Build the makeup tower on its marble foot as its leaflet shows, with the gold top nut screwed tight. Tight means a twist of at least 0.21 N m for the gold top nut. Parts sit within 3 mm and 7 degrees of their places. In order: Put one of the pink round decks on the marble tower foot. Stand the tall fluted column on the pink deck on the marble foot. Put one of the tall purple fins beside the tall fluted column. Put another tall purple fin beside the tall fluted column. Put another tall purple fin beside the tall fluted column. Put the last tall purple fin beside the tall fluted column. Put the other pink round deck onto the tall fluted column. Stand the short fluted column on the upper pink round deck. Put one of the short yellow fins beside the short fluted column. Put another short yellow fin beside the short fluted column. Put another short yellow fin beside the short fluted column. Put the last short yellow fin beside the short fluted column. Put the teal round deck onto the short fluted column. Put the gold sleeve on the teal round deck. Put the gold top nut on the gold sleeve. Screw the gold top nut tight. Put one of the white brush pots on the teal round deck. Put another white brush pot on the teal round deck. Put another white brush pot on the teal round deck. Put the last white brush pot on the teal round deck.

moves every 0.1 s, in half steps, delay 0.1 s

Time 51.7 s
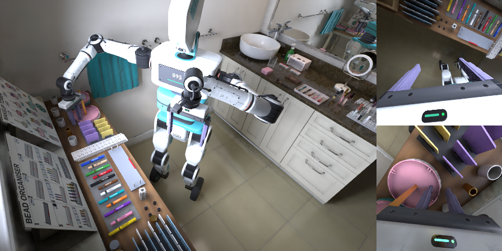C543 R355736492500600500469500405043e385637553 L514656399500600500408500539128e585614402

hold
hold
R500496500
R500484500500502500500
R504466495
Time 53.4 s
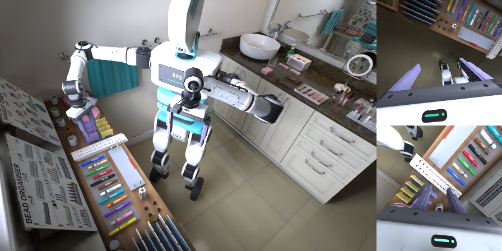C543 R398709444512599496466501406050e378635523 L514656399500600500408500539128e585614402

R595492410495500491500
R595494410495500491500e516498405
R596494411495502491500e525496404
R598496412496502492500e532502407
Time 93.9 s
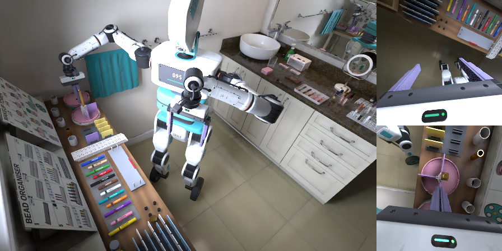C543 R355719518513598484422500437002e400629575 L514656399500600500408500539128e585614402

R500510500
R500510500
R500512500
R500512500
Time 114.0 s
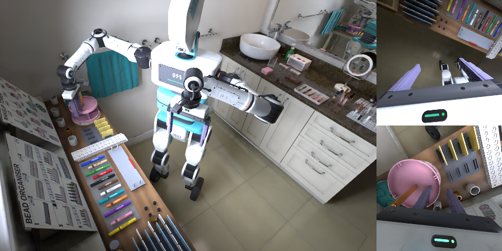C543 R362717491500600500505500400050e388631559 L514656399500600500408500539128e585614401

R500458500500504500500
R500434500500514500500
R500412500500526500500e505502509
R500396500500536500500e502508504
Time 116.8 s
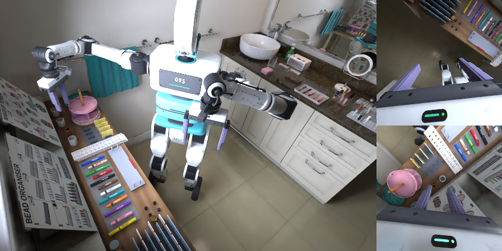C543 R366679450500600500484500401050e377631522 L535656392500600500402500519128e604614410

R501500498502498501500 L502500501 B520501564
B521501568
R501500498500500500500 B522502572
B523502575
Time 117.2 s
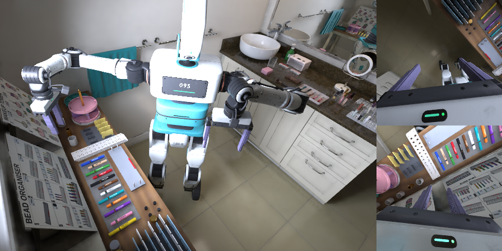C543 R377679416500600500503500400050e375631493 L553656390500600500400500501128e616614418

B524502578
B524502580
B525502581
B525501581
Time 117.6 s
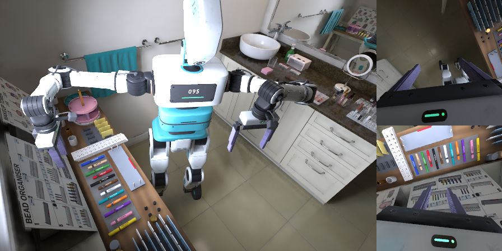C543 R405680370500600501530500405050e382631439 L581656393500600500404500473128e635614439

B525501581
B525502580
L502500501 B525502579
B524502577
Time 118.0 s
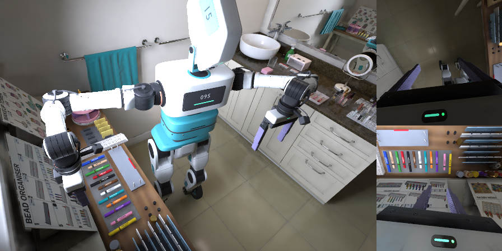C543 R435680339500600501550501413050e395631407 L602656400500600500412500453128e644614455

B523502575
B522502571
L500500500 B520501567
B519501563
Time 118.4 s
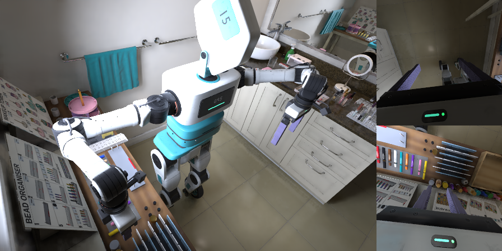C543 R473679316500600501569501427050e420631371 L622656413500600500425500434128e650614476

B518501558
B516501552
R499500502 B514500546
B512500540
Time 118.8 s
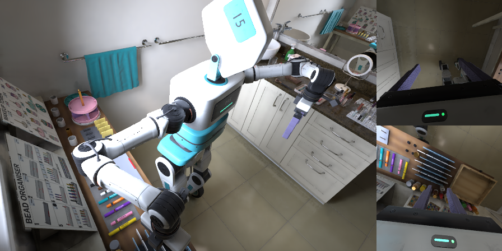C543 R505679304500600500580501440050e444631349 L635656426500600500437500422128e651614493

R497500500 L498500499 B511500534
B509500527
B506500519
B503500512
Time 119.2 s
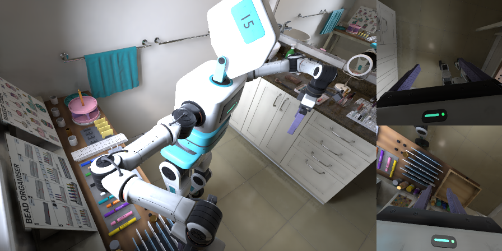C543 R523679299500600500586501448050e460631337 L641656433500600500445500416128e650614503

R494500501 L496498499
R497500500
hold
hold
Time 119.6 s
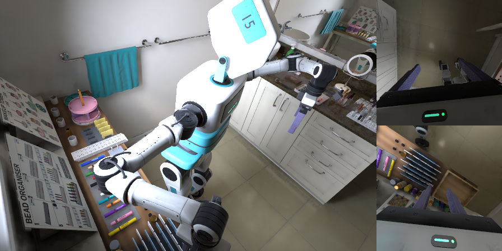C543 R525679299500600500586500450050e462631336 L641656435500600500446500416128e650614505

hold
R493502496500508500493
R485506493501520498500
R478514489503538497500
R472520487505552497500
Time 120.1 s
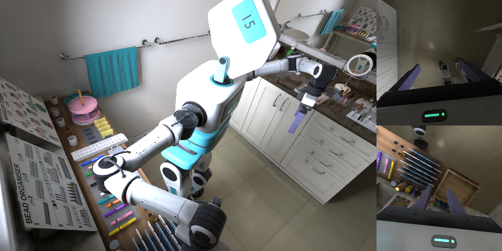C543 R523680298500600501582500443050e461631337 L641656435500600500446500416128e650614505

R470522486504562495500
R473524488504568495500
R476522488502572494500
R477522487501572493500e479496522
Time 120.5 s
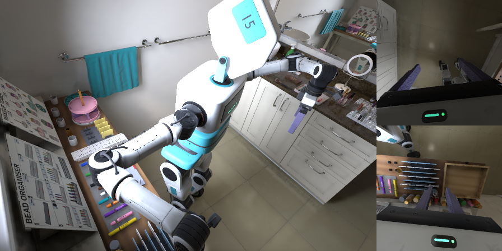C543 R517685296504600503548501413043e457629341 L641656435500600500446500416128e650614505

R479522488501572493500e478500523
R482522488501572493500
R482522488499570494500
R480522489498570493500
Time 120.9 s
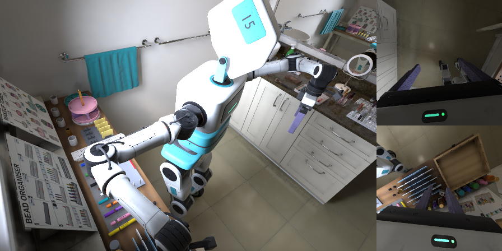C543 R513690293511599500494500400043e452628346 L641656435500600500446500416128e650614505

R483522489497572495500
R483522489497572495500e486496520
R482522488495572493500e486498520
R482522488494572495500e489496517
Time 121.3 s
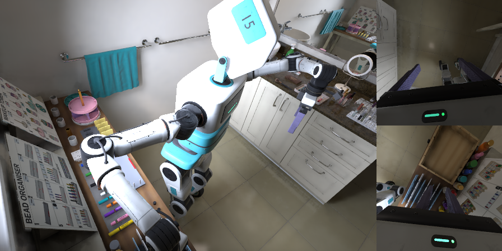C543 R509695290512599491443500418043e449626351 L641656435500600500446500416128e650614505

R482522488494572495500e493492512
R482524490494570498500e496494507
R482524490494572498500e497498503
R482526490494572498500
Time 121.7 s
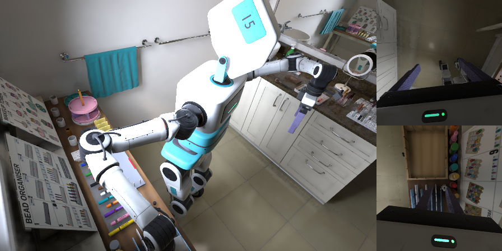C543 R504701287507598480406500467043e447625354 L641656435500600500446500416128e650614505

R482526490493572499500
R481528492492572501500
R482530493493572502500
R484532494493572502500e521510471
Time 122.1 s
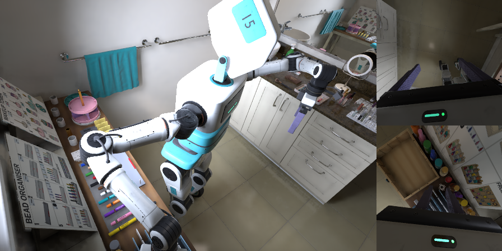C543 R500706285496597474401500515043e448624352 L641656435500600500446500416128e650613505

R483534496495572503500e524516468
R484536497495572503500e526520465
R486540499493566505500
R490540500495560506500
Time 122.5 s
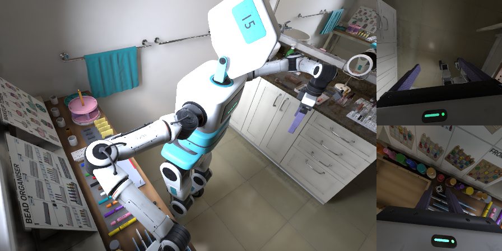C543 R497714285480595477424500565043e453628344 L641656434500600500446500416128e650613505

R493536502497544503500
R497530503499524502500
R499524502499510502500
R500518500
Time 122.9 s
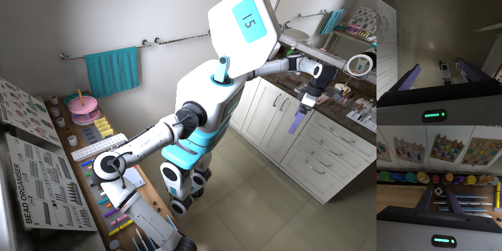C543 R495722285471594483449500586043e459630338 L641656434500600500446500416128e650613505

R500512500500500500500
R500506500
hold
hold
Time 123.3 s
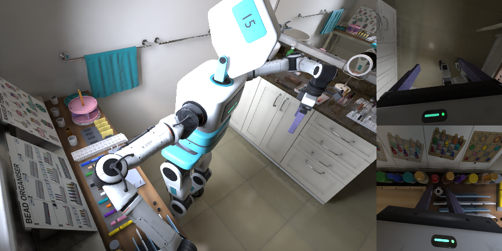C543 R495725285470594483451500587043e460631337 L641656435500600500446500416128e650613505

R503512500
R503524500
R500532500500502500500
R500532500
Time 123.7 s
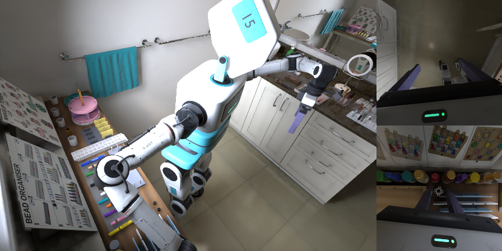C543 R495728285470594483451500587043e461631336 L641656435500600500446500416128e650613505

R500524500
R500514500
hold
hold
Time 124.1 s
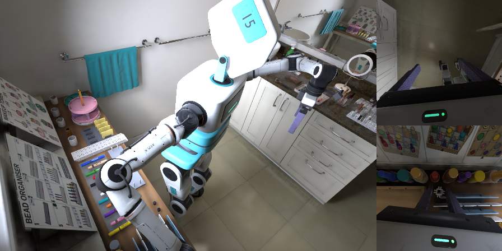C543 R495733285470594483451500587043e463632335 L641656435500600500446500416128e650613505

hold
R500500500500500500460
R500500500500500500460
R500500500500500500460
hold
R500500500500500500461
hold
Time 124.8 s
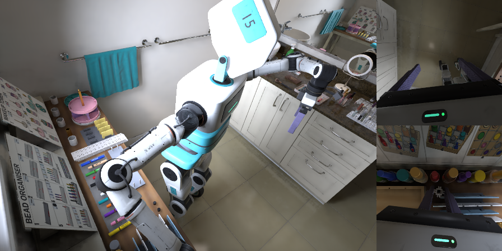C543 R495733285470594483451500587033e463632335 L641656435500600500446500416128e650613505

R500492500
R500478500
R502452501
R502424504
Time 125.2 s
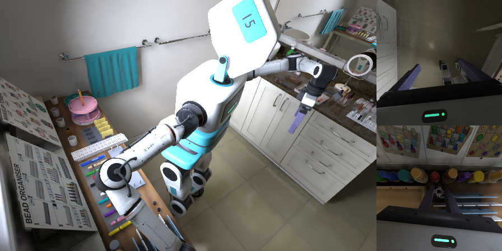C543 R495730285470594483451500587033e461631336 L641656434500600500446500416128e650613505

R504400511
R503386518e474496525
R507382524502502501500
R508382528502504501500
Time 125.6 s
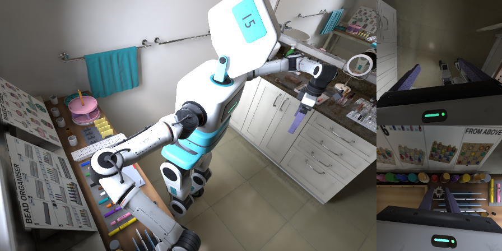C543 R496710287470594483451501587033e456629341 L641656435500600500446500416128e650613505

R510382532
R510382534502502501500e497492503
R509388539e502478501
R511398540502502501500e506468499
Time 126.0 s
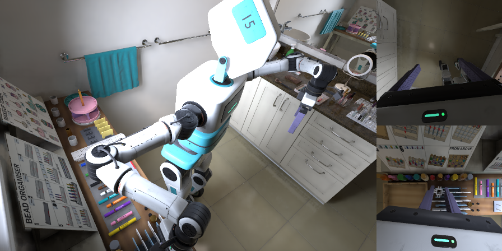C543 R498684294470594483453501588033e454628344 L641656435500600500446500416128e650613505

R510428534e506472499
R510470526e506480499
R506500515e499486504
R502512507e498488506
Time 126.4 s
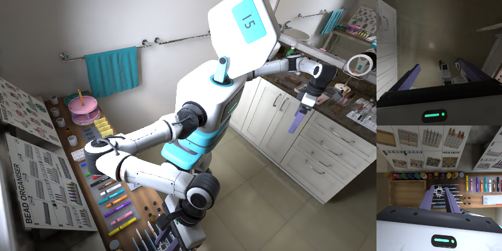C543 R500668302470594484453500588033e455622344 L641656435500600500446500416128e650613505

R502512501501502498500e498488506
R500510500e499490504
Re499490504
hold
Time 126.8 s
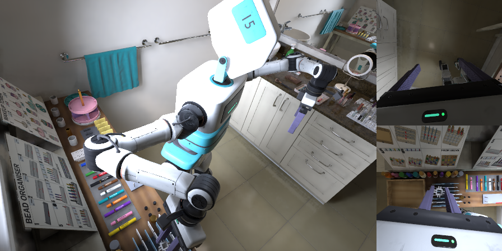C543 R501671302470594485454500589033e454619345 L641656435500600500446500416128e650614505

hold
hold
B499500496
B497500489
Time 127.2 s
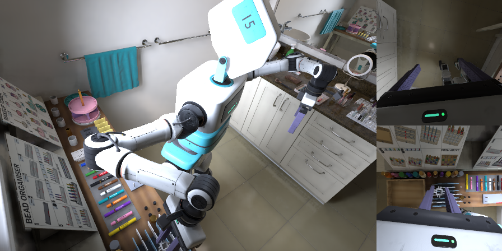C543 R501670302470594485454500589033e454619345 L641656435500600500446500416128e650614505

B494500482
B491500475
R497500500 B489500468
L498500499 B488501461
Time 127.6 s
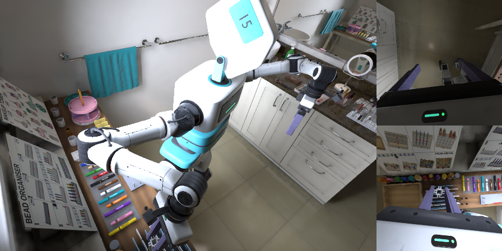C543 R491671305469594486459500591033e447619351 L638656430500600500442500418128e650614500

B486501455
R499500502 B484501449
B482501443
B480501438
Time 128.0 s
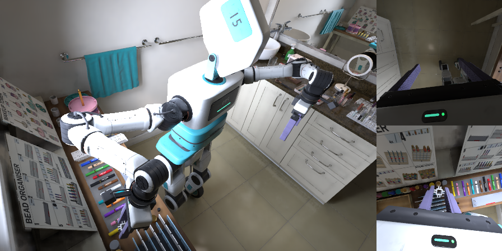C543 R466671316467594491472500596033e428618368 L629656419500600500431500427128e651614487

B479501434
B478501430
L498500499 B477502426
R499500502 B476502423
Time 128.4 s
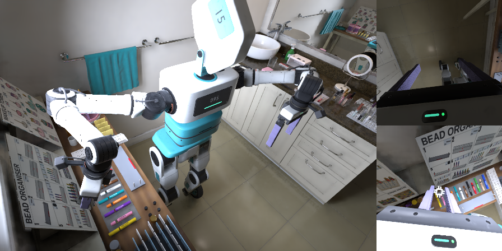C543 R432671339466594497492500600033e406618397 L612656406500600500418500443128e647614468

B475502421
B474502420
B474502419
B475502419
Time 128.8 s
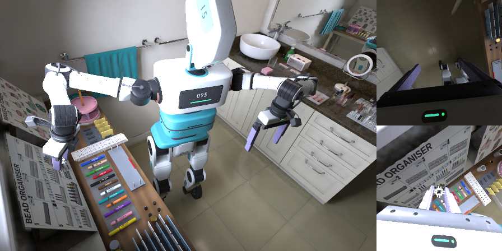C543 R398671374467594506516500599033e387618437 L589656395500600500407500464128e639614447

B475502419
B475502420
B475501422
B476501425
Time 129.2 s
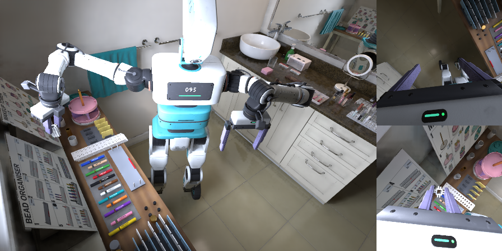C543 R374671418469594514540500592033e379618481 L564656390500600500401500489128e625614427

B477502428
B478502431
R501498498502500501500 L503500500 B480501436
B482501441
